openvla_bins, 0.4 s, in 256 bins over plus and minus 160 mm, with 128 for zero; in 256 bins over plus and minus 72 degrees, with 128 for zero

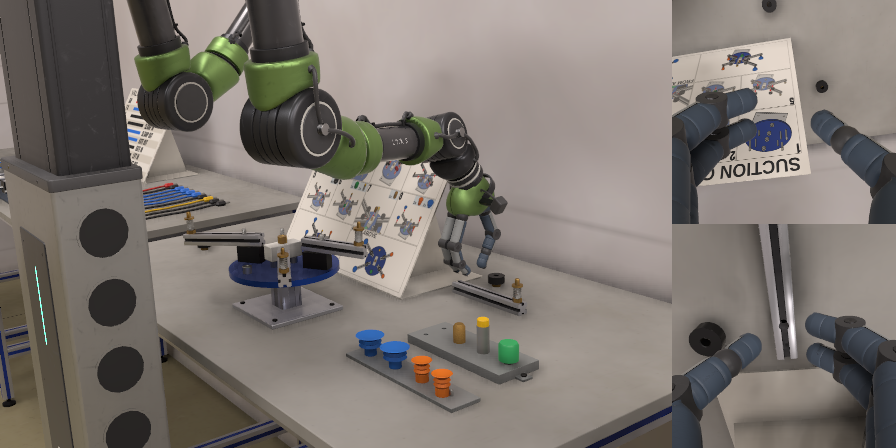R 232 66 1422, 5 97 25, -83 18 -53, 30, tips 0 -24 146, 12 23 147, -12 23 147. L -114 -279 1688, 5 97 25, -33 -22 92, 36, tips 0 27 145, 12 -26 147, -12 -26 147. Base. Camera 490, -5 -97 -25

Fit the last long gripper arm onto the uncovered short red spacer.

128 137 131 128 128 128 60 128 128 128 128 128 128 128 128 128 128 128 128 128 128 128 74 128 128 128 128 128 128 128 128 128 128 128 128
